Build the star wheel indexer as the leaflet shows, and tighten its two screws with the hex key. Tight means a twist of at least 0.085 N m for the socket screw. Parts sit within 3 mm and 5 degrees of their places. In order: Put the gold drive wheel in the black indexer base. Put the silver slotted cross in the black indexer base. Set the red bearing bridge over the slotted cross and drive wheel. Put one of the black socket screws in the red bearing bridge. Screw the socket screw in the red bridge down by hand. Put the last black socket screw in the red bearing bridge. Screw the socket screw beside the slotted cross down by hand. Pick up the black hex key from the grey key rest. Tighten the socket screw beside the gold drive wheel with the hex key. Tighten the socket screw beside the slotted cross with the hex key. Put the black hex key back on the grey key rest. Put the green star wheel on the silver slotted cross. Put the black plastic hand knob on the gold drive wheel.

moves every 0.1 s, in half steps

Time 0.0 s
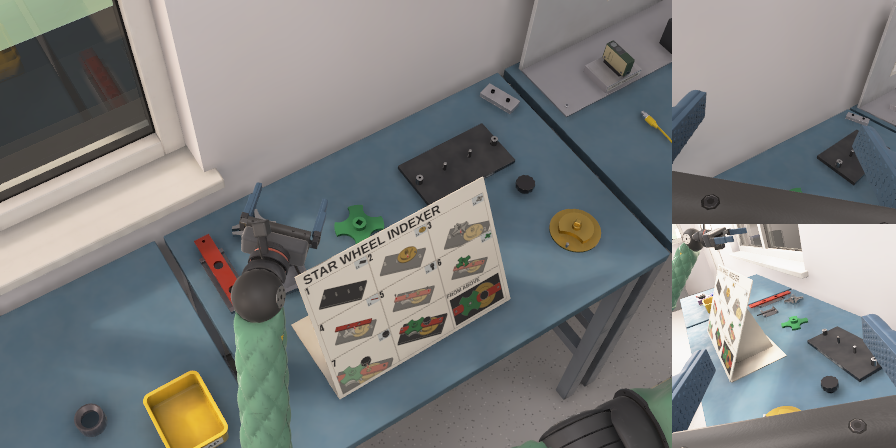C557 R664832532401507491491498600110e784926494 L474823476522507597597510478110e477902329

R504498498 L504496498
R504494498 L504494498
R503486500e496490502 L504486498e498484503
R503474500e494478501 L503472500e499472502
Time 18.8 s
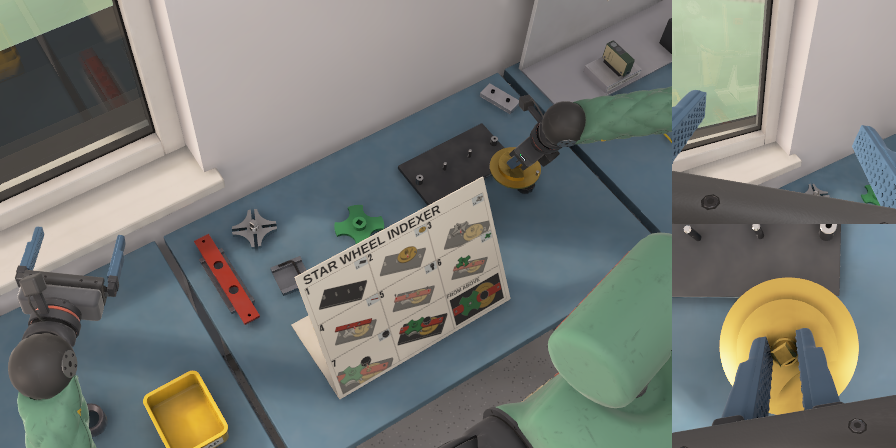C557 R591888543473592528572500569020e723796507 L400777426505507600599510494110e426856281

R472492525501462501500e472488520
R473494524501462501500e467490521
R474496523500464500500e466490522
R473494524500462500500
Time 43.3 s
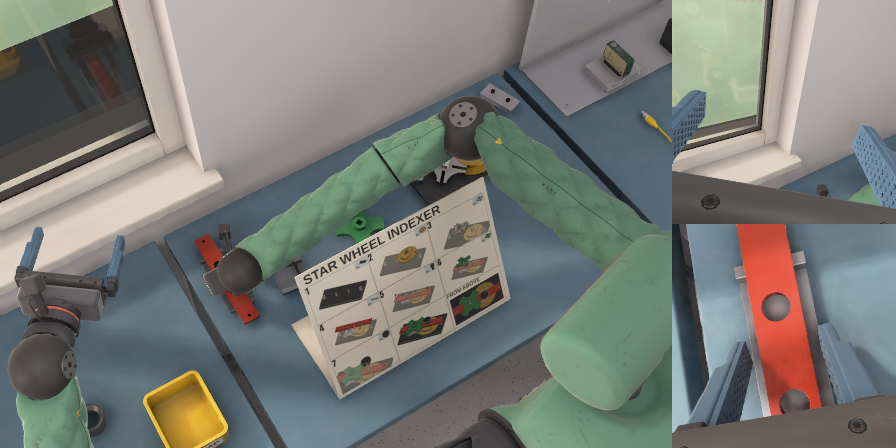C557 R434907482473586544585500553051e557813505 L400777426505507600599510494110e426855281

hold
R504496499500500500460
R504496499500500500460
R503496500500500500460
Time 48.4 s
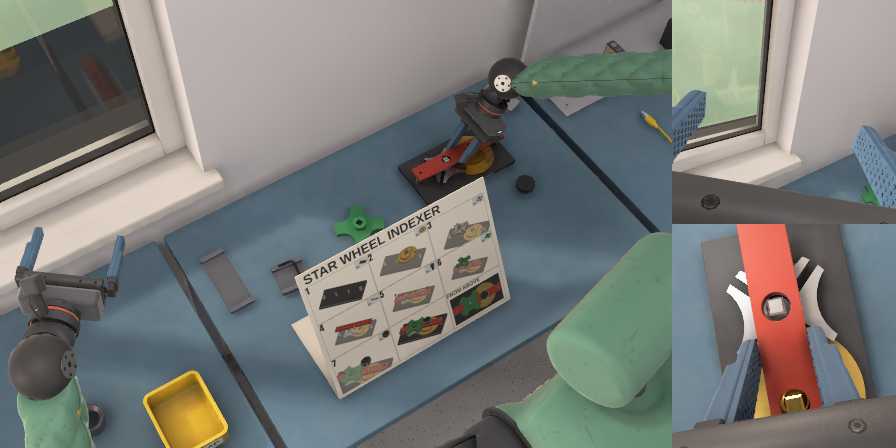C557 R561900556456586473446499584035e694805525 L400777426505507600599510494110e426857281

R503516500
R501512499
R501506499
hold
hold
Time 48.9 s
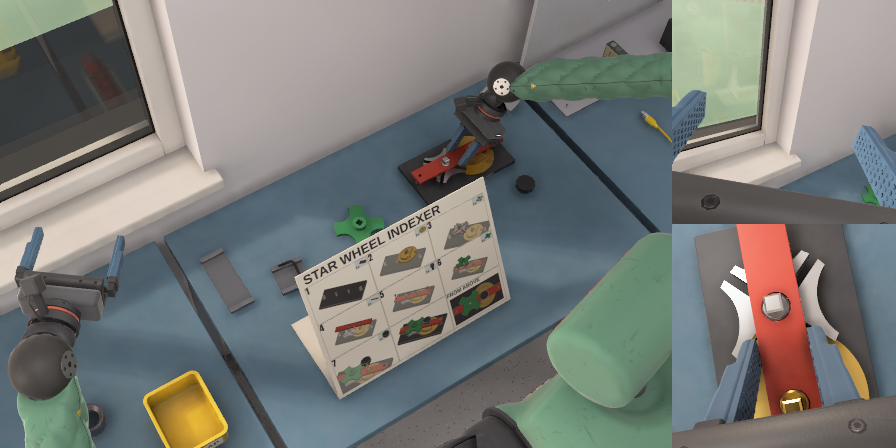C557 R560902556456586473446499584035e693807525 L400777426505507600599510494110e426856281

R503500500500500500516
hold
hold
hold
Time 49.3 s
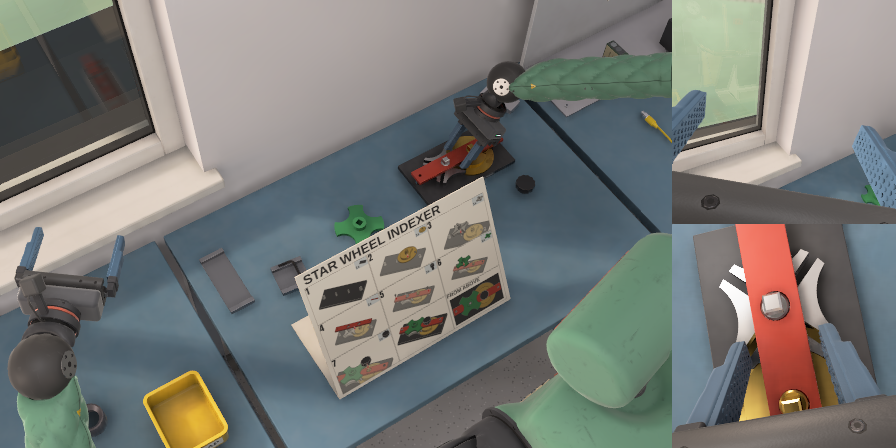C557 R560902556456586473446499584051e693807525 L399777426505507600599510494110e426856281

R503498497
hold
hold
hold
hold
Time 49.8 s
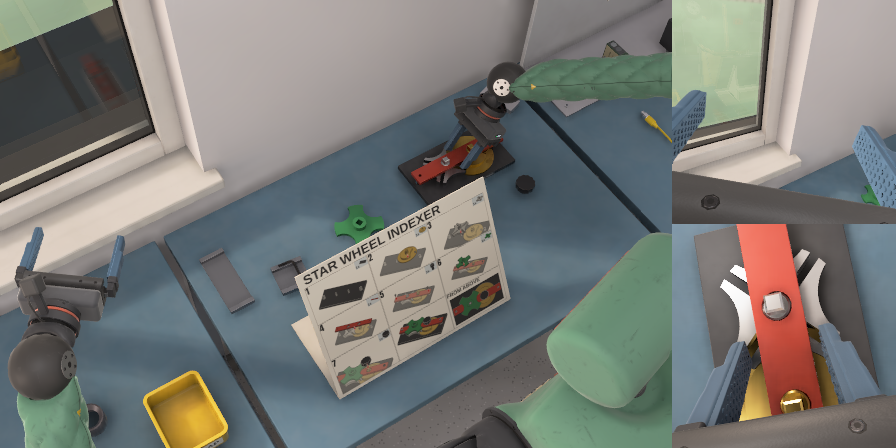C557 R561902556456586473446499584051e693807525 L400777426505507600599510494110e426856281

R503472500500500500475
R506448503503498500500
R521440521510490496500e499470501 Le494490503
R539446543517482492500e496466501
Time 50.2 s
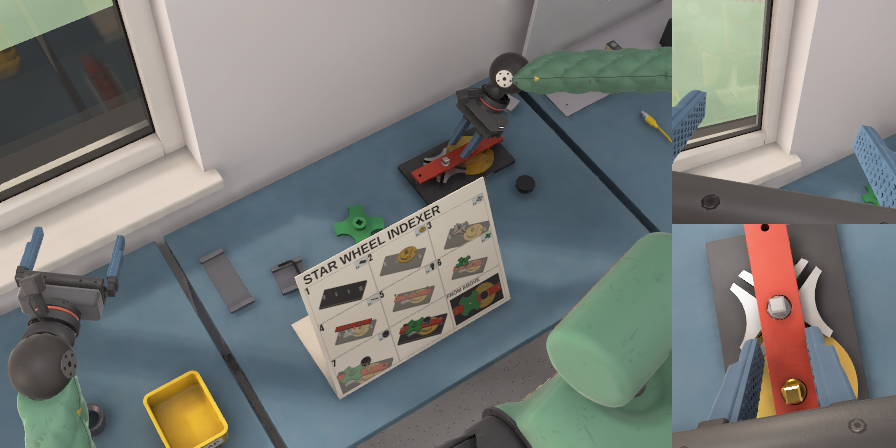C557 R562894558458587474444497583026e695803524 L400777426505507600599510494110e426856281

R552464561521476487500
R559480571523474486500
R562492577523472486500
R563502575520472486500e480492508
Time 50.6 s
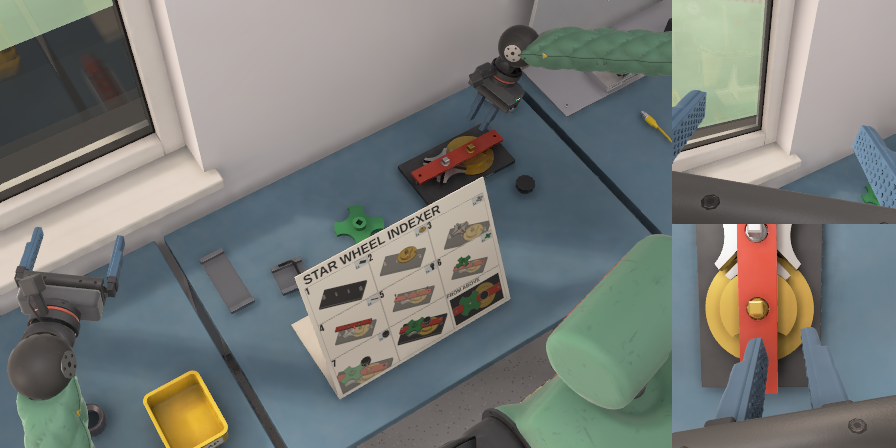C557 R572889570469593481431491572026e696799523 L399777426505507600599510494110e426856281

R562508574518472485500
R560512572520472483500
R562520571520470483500
R561528570517470483500e470506513
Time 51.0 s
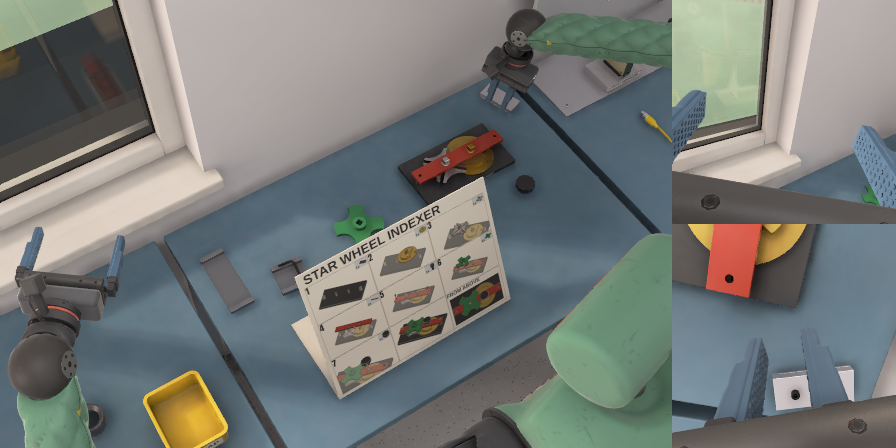C557 R586892589484598491414491551026e694798524 L400777426505507600599510494110e426856281

R555536564516472482500e460506517
R546540558514474483500e458508517
R535540541511478486500
R521528524507486490500
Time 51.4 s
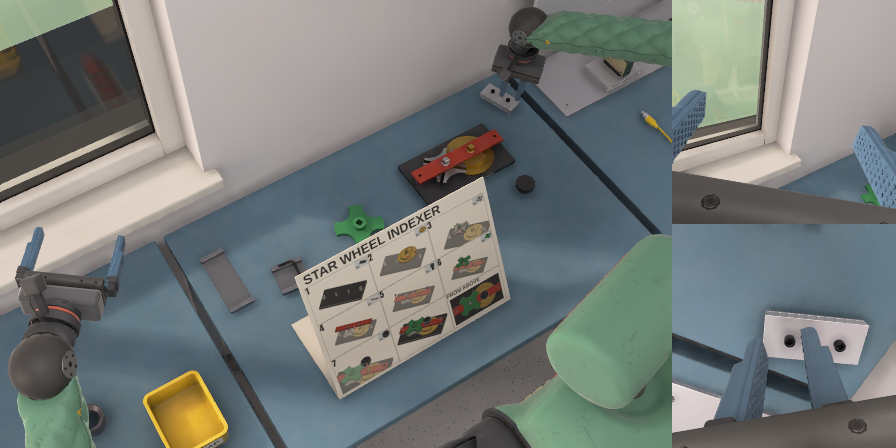C557 R596900600496600498406497535026e689799526 L400777426505507600599510494110e426857281

R510514510
R506504500501498499500
hold
hold
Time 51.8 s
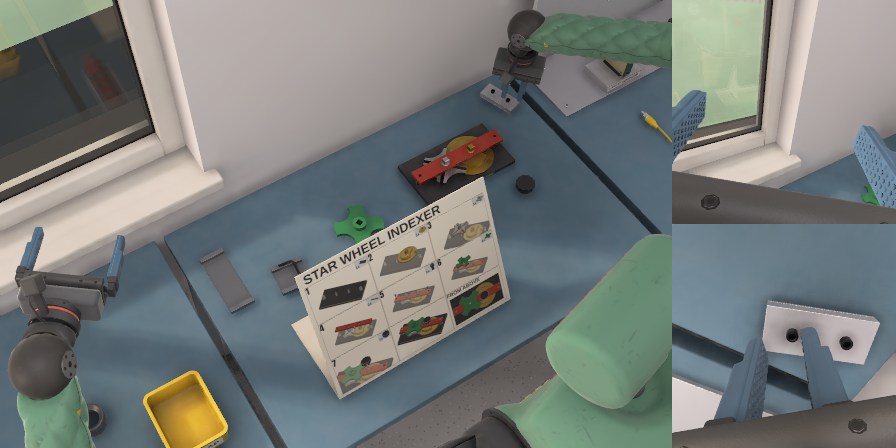C557 R597903602499600500405500530026e688799527 L400777426505507600599510494110e426857281

R496508501501500499493
R492516503
R494518503
R500514500
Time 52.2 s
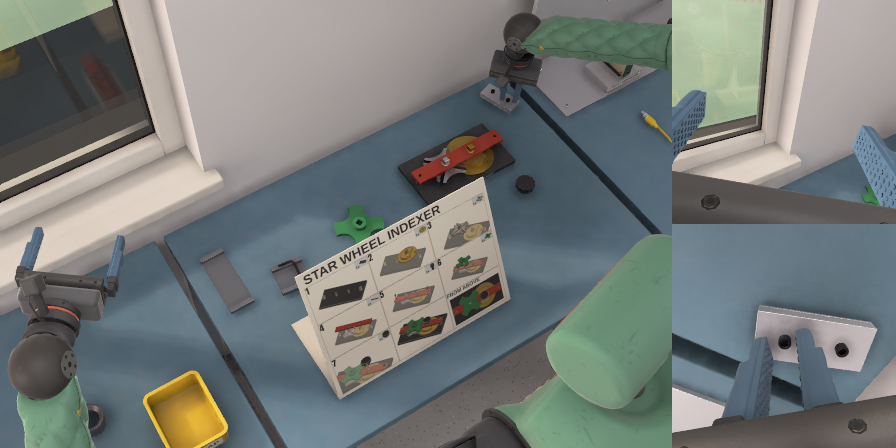C557 R596905603500600500405500530019e686801527 L400777426505507600599510494110e426857281

R503508497
hold
hold
R501498499500500500481
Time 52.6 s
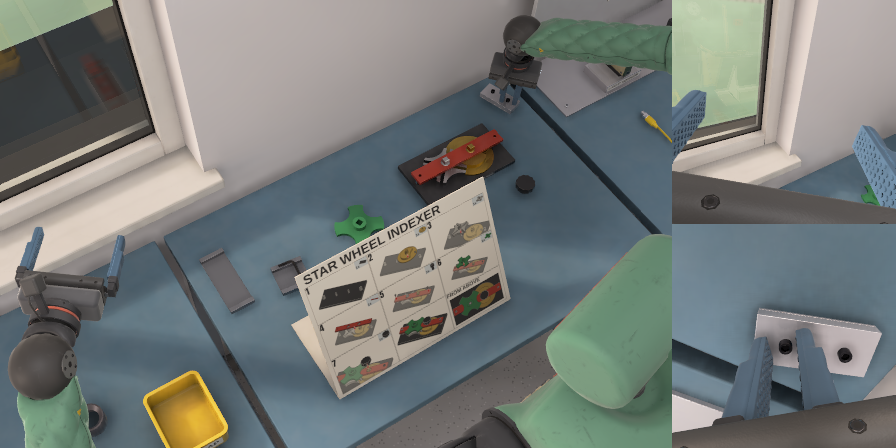C557 R596907603500600500405500530019e686801527 L400777426505507600599510494110e426857281

hold
hold
hold
hold
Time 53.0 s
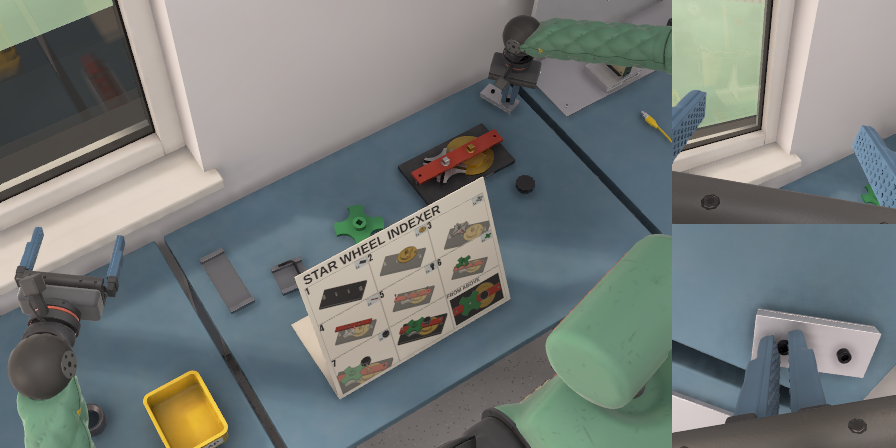C557 R596907603500600500405500530009e686801528 L400777426505507600599510494110e426857281

hold
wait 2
R503484500
R501470499
R500456494500488500500
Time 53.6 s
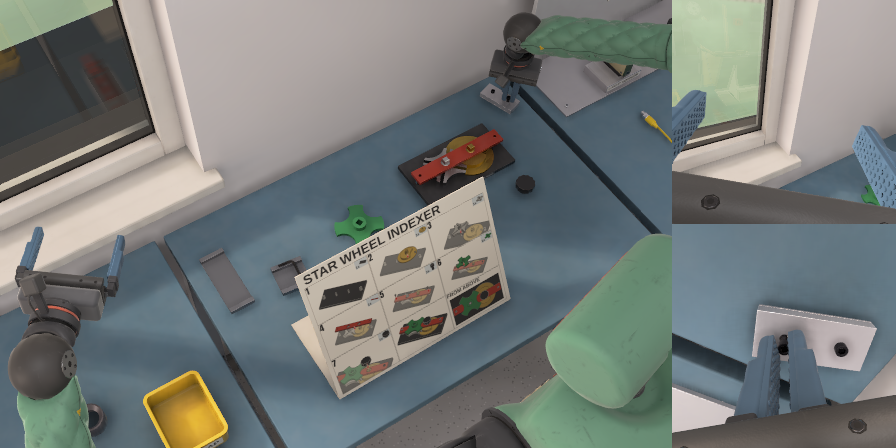C557 R596904603500600500405500530009e686800527 L400777426505507600599510494110e426857281

R499450484500474500500
R493450470500460500500
R486458455500448500500e506486497
R480470446500440500500e501488499
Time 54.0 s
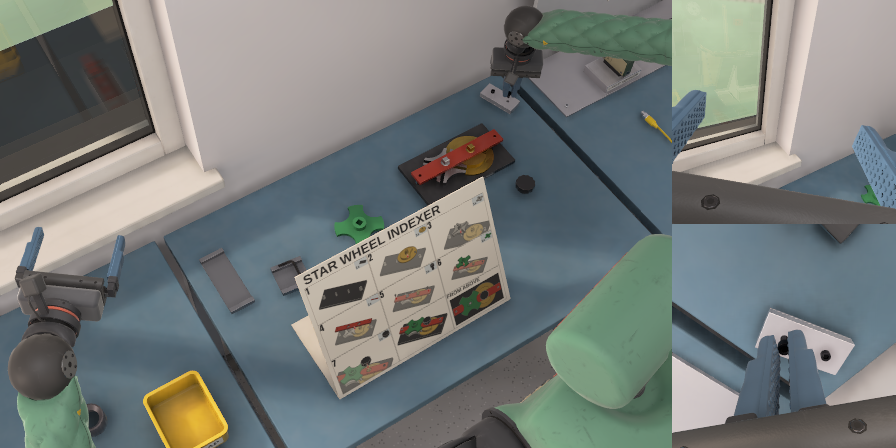C557 R594895597500600501400500502009e691796526 L400777426505507600599510494110e426857281

R479476442500438500500e501492499
R482484439499440499500e501496499
R482486439500440500500e500496500
R480496438500440500500e494502503
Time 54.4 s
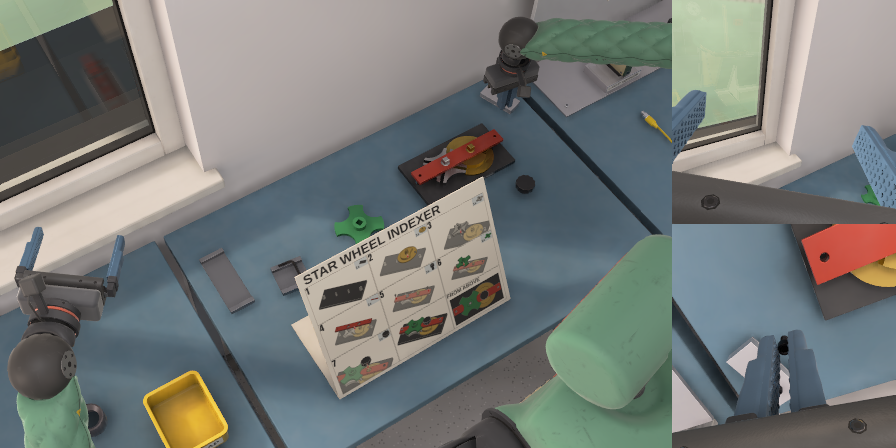C557 R589891584500600501410501457009e694794524 L399777426505507600599510494110e426856281

R480504441500442500500e490502504
R483510446499448499500
R486514458499456501500
R493518470499466501500
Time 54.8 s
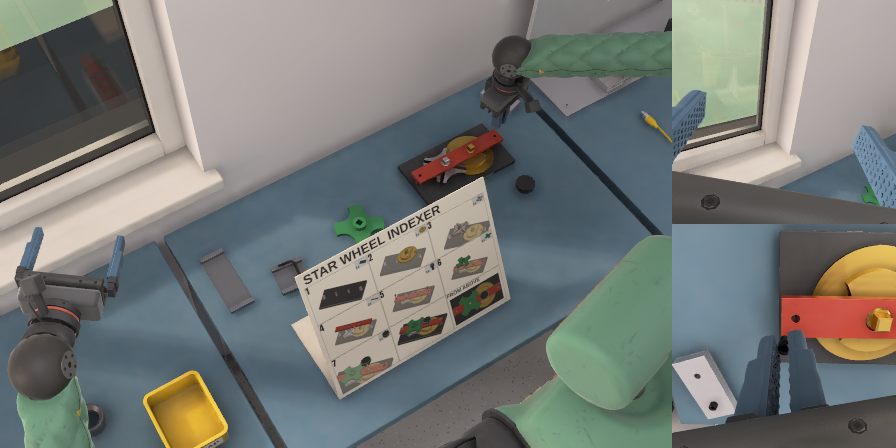C557 R585893573500600501433501426009e694795524 L399777426505507600599510494110e426857281

R497516483500476500500
R500508492500488500500
hold
hold
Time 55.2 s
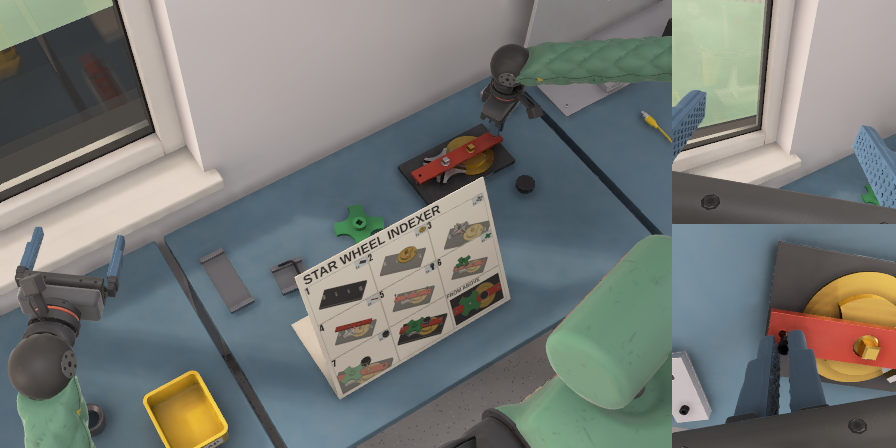C557 R584896570500600501442500419009e694796524 L400777426505507600599510494110e426857281

hold
R503504500
R504510501
R504510501
R504506501
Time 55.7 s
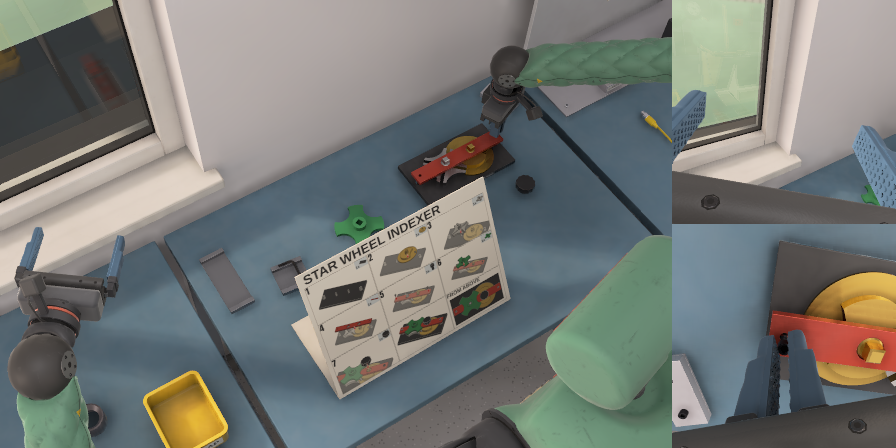C557 R584898571500600501442500419009e694796524 L399777426505507600599510494110e426857281

R503502500
R500500497
hold
R503500497
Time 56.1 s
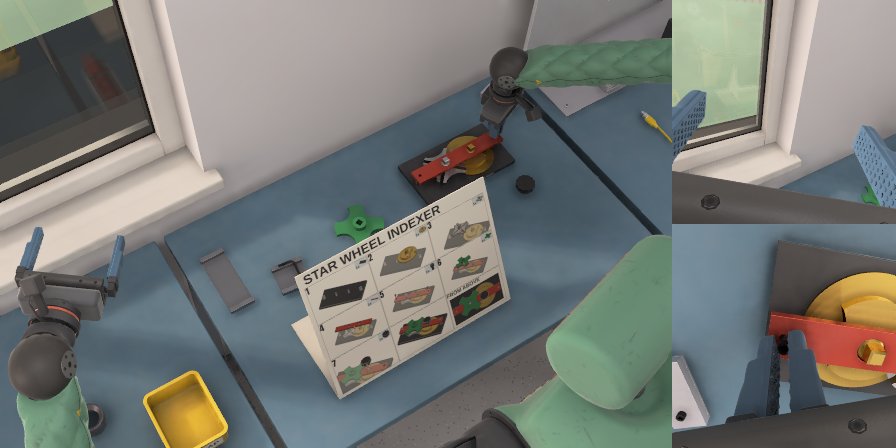C557 R584898571500600501442501419009e694797524 L400777426505507600599510494110e426857281

R504502499
R504504501
R503506500
R501504499
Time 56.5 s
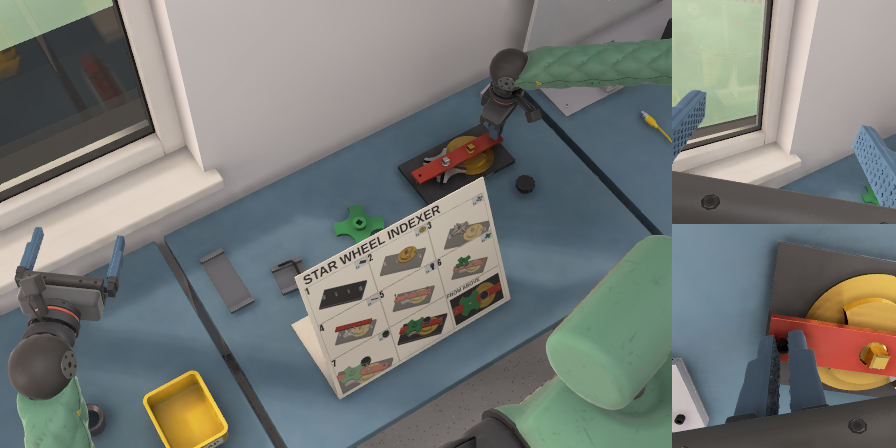C557 R584900571500600501442501419009e693797524 L400777426505507600599510494110e426857281

R503502500
hold
hold
hold
R503500500500544500500e486498506
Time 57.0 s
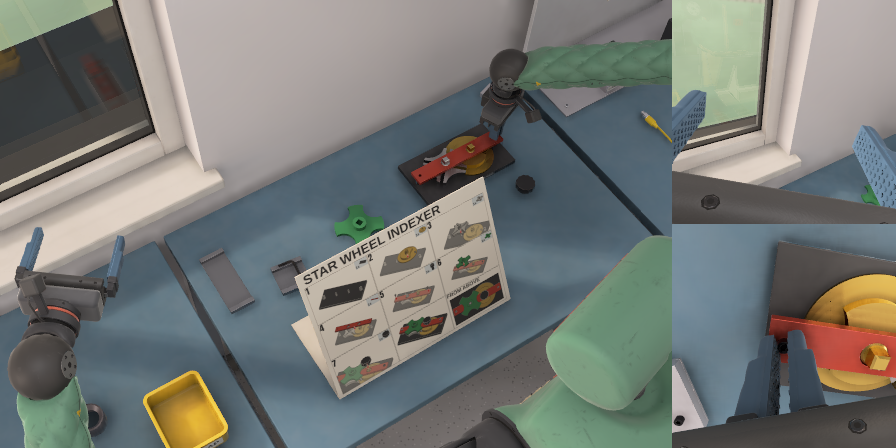C557 R584900571500600501442500419008e693797524 L400777426505507600599510494110e426856281

R503498500500590500500
R503498500501610501500
R503498500500612503500e490500504
R503498500500612503500
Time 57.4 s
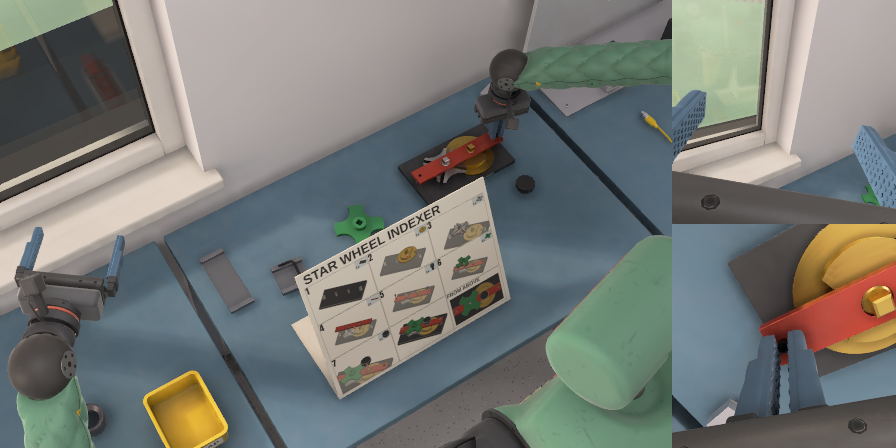C557 R584900571500600501405500469008e693797524 L399777426505507600599510494110e426856281

R503498500500610500500
R503498500501610501500e486498506
R503498500500610503500
R503498500500608503500
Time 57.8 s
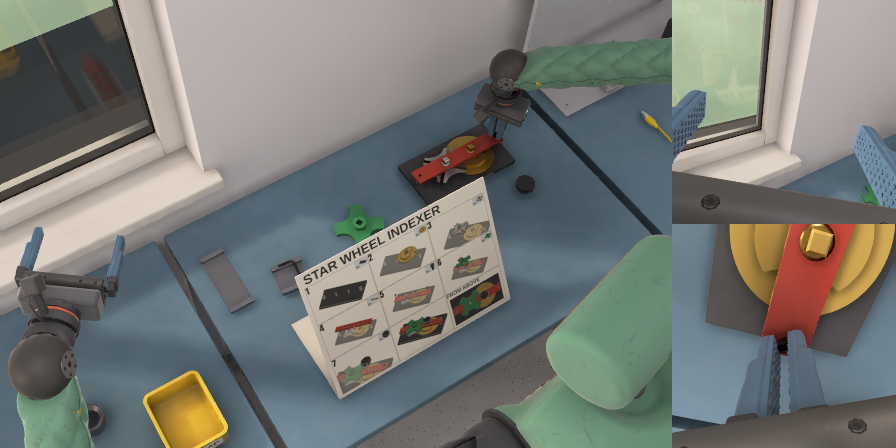C557 R584900571500600501413500549008e693796525 L400777426505507600599510494110e426856281

R503498500501608501500e490502504
R503498500500608500500
R503498500500610503500e486500506
R503498500500610503500
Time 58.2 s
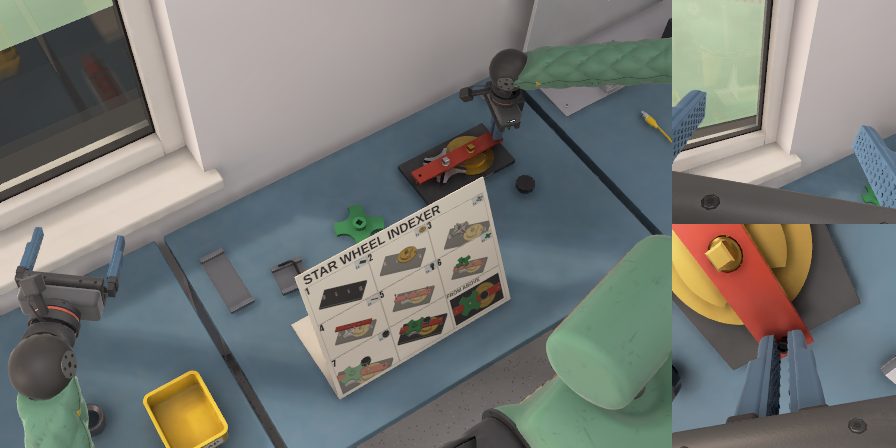C557 R584900571500600501476500597008e693796525 L400777426505507600599510494110e426857281

R503498500501608501500
R503498500500610500500e486498506
R503498500499608501500
R503498500501608501500
